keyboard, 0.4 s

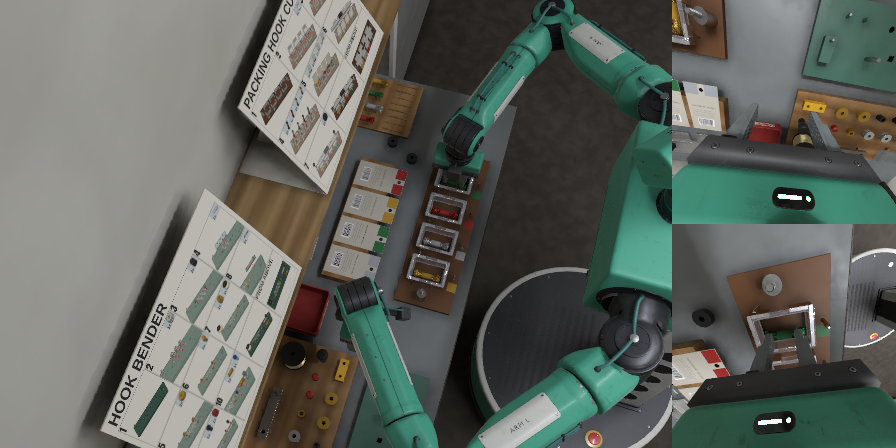R 216 1722 897, 0 100 0, 95 0 -31, 30. L -20 1636 492, 0 100 0, -30 0 -95, 74. Base. Camera 1755, -4 91 41, 100 4 0

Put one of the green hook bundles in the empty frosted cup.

R> a1 f1 s2
